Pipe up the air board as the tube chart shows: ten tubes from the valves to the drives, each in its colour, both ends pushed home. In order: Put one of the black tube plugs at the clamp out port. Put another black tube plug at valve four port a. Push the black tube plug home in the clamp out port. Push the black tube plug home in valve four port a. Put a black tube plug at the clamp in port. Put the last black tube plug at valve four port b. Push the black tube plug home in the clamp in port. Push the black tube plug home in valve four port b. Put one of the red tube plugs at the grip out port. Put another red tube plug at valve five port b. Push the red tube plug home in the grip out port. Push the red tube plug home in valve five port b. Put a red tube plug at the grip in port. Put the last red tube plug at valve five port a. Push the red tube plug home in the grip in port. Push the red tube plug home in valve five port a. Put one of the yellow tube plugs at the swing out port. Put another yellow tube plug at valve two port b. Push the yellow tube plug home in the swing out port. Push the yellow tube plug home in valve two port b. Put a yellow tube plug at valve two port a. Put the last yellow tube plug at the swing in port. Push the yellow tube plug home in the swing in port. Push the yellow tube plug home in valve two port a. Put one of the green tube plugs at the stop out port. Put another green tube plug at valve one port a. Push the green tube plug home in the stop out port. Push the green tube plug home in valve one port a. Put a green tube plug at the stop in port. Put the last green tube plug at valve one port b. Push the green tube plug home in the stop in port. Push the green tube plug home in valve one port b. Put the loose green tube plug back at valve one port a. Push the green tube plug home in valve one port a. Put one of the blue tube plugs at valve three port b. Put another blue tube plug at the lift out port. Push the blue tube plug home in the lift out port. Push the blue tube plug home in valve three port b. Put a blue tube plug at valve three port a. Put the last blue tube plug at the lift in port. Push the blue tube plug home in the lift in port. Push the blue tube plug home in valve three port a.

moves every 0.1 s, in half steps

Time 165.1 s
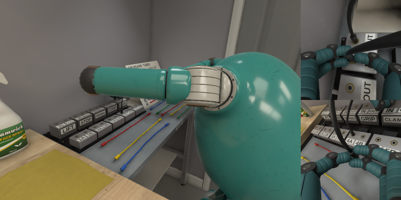C518 R495566469417550475495537593000t500492630i512512632m488503629e601527529 L448577496510570570588527461005t500514630i512494631m488489631e457525383

Lt500483489i500511492m500514492
Lt500482487i500512492m500517490
Lt500483488i500509494m500517490
Lt500486491i500504498m500515492
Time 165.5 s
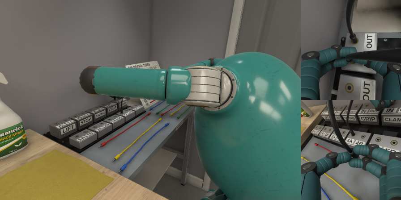C518 R495566469417550475495537593000t500492630i512512632m488503629e601527529 L448577496510571570588526461000t500511629i512501626m488489631e457525383

Lt500490494i500501500m500512494
Lt500489493m500513494
Lt500487492i500503498m500514493
Lt500485490i500505497m500516492
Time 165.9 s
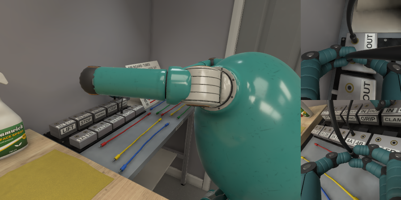C518 R495566469417550475495537593000t500492630i512512632m488503629e601527529 L448577496510570570588526461000t500511629i512500627m488489632e457525383

Lt500484488i500507496m500518490
L498506501t500482487i500508495m500519489
L498510501t500481486i500509494m500520488
L500518500
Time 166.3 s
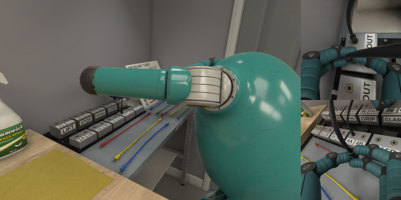C518 R495565469417550475495537593000t500492630i512512632m488503629e601527529 L448577496510570571588527461000t500510629i512501627m488489632e457525383

L500524500
L499528498
L498532497
L498536497
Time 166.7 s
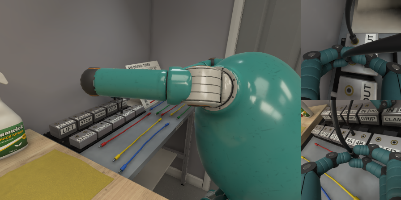C518 R495566469417550475495537593000t500492630i512512632m488503629e601527529 L448578497510569571588527461000t500509629i512502627m488489631e457526383

L498538497
L498530497
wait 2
Lt500484489i500505496m500518491
L497524495t500493495i500496500m500510496
L497520495t500504500i500486503m500499499
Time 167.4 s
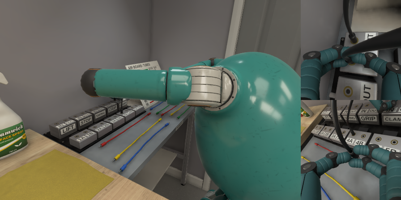C518 R495566469417550475495537593000t500492630i512512632m488503629e601527529 L448579497510569571588528461000t500509628i512501627m488488630e458527383

L497514495t500508501i500485503m500496500
L498504497t500509502i500483504m500495501
L498490497t500507501i500485503m500496501
L501482494t500502500m500498501
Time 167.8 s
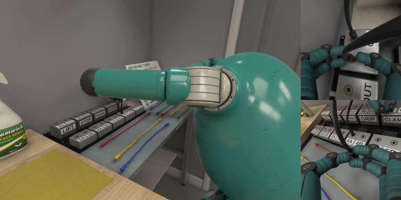C518 R495566469417550475495537593000t500492630i512512632m488503629e601527529 L447580496510570570588527461016t500517630i512484630m488484630e457527383

L502480492i500499500
L498478482i500503500m500501500
L495474470
L492470453
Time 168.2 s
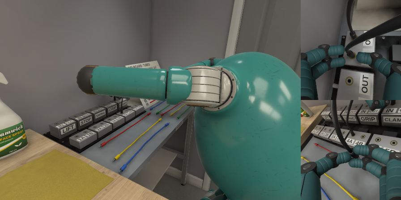C518 R495565469417550475495537593000t500492630i512512632m488503629e601527529 L447574492510570570588527461017t500517629i512483631m488484631e456524379

R497502499502500499500 L490470435
R488504496501500497500 L487474423
R475506494500500496500 L486474417
R455508492501502494500 L487462423
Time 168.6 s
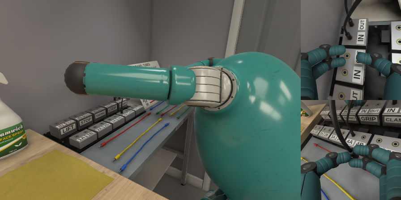C518 R492566468418551475496537593000t500492630i512512632m488503629e598527528 L445568477510570570588527461016t500517629i512484631m488484631e455519363

R439510489502502492500e433486480 L489442434
R430514489501500490500 L493420450
R426516492502500492500t500513488i500480484 L495402465
R432524497502502492500t500514487i500478483m500505505 L497404476e508456483
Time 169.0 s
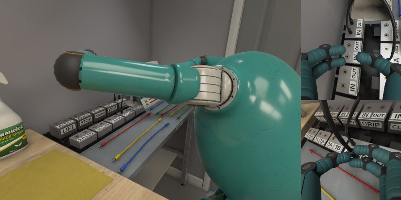C518 R478569466421556476498537593000t500492630i512512632m488503629e583524523 L443551465510570571588527461016t500517629i512484631m488484631e457512352

R443522503501502494500t500516486i500477482m500504504 L499410484
R459520509t500516485i500477481m500503504 L499432491
R471518511t500515487i500478482m500505504 L501458497
R480514510t500512490i500480485m500507505 L500480500
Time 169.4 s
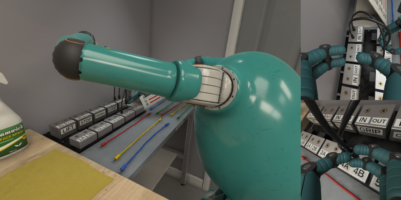C518 R468573468422558477500536593000t500492630i512512632m488503629e575525519 L443536463510570570588526461016t500517629i512484631m488484631e458505351

R489508505 L500492500
R496506505t500512489
hold
hold
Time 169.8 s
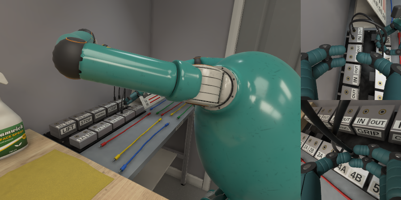C518 R467575468422558477500536593000t500492630i512512632m488503629e574525519 L443535463510570570588526461016t500517629i512484631m488484631e458505351

hold
hold
hold
L500502500
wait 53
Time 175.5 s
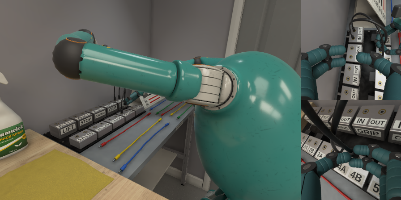C518 R467575469422558477500536593000t500492629i512512632m488503629e574525519 L443536463510570570588526461016t500517629i512484631m488484631e458505351

R504506500501500494500
R509512499
R509518499501500494500
R506522499
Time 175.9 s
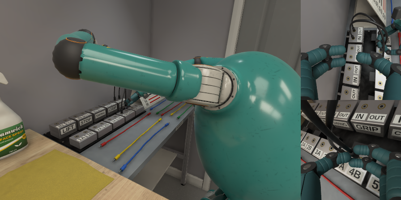C518 R468577469424561478501536593000t500492629i512512632m488503629e574525519 L443536463510570570588526461016t500517629i512484631m488484631e458505351

R503518498501500497500
R502516499
R500512500
R500512500
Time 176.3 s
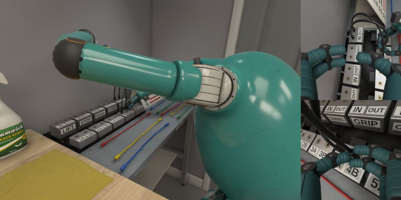C518 R469580468425562478502535593000t500492629i512512632m488503629e574527518 L443536463510570570588526461016t500517629i512484631m488484631e458505351

R500514500t500513489i500480484
R499514498t500512490i500480485
R499514498t500513488i500479483m500506505
R500514500t500515487i500478483m500505505
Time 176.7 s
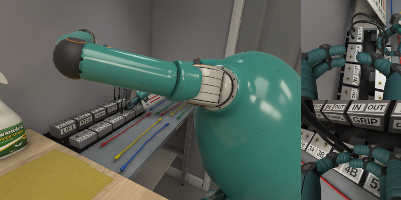C518 R469582468425562478502535594000t500492629i512512632m488503629e574529518 L443536463510570570588526461016t500517629i512484631m488484631e458505351

Rt500516485i500477481m500503504
hold
hold
R499508498t500509493i500487491m500502502
R499506498t500500501i500499500m500500501
